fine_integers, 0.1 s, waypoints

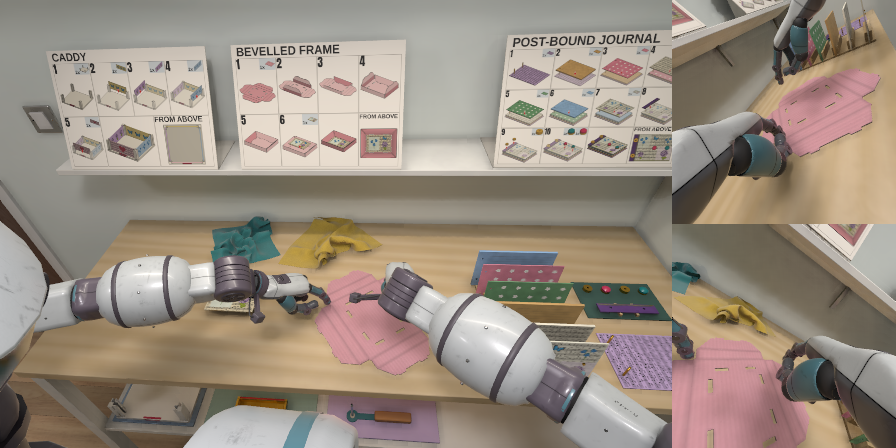R 652 -282 872, 13 -1 -99, 99 -8 13, 0, tips 44 96 117, 40 136 149, 7 50 80. L 628 -34 826, 6 -5 -100, -69 72 -8, 0, tips 45 -96 117, 40 -136 149, 8 -50 80. Base. Camera 35 -251 1653, 75 13 -65, 13 -99 -5
65241,-28250,87247,22313,20663,1406,0,4413,9565,11701,4005,13605,14931,742,5007,8025,62836,-3391,82570,-11594,28783,-1122,0,4476,-9587,11710,4038,-13575,14949,781,-4977,8041,0,0,0

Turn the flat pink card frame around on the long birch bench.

58623,-35402,85542,22299,20811,1212,0,4406,9562,11701,3995,13568,14975,740,4962,8037,63956,-2898,82290,-11912,28507,-1586,0,4465,-9568,11759,4015,-13550,15006,784,-4979,8032,-1,-4,1
